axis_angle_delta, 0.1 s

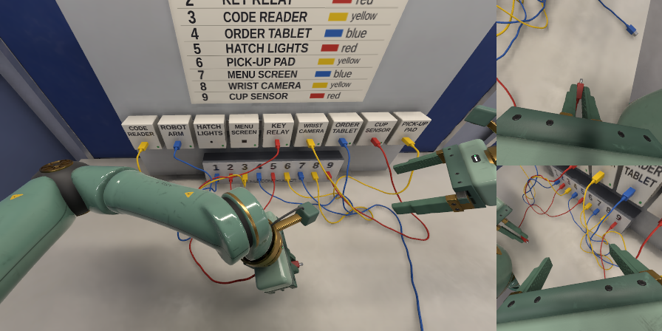R 392 -323 212, 35 54 -77, 83 -55 0, 108. L 295 -95 103, 3 -49 -87, -100 -5 0, 11. Base. Head -3 44. Camera 172 -4 499, 72 -4 -70, -5 -100 0

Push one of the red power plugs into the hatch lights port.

right position: 0.0 0.0 0.0
left position: 1.6 2.0 1.8; rotation: 0.00 0.00 1.00 9.0; gripper: 0.0
base: 0.0 0.0 0.0
